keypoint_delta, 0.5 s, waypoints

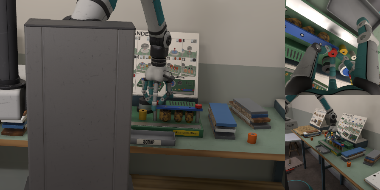R 83 561 1679, 0 100 0, -91 0 41, 22, tips 0 -18 146, 93 -31 143, 11 16 146, -11 16 146, -93 -30 143. Base. Camera 646, 2 31 95, 100 -5 0

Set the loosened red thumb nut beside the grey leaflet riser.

R499498499486499533517500467t500514492i498501502m493489493r509488492l503501502 B500500500
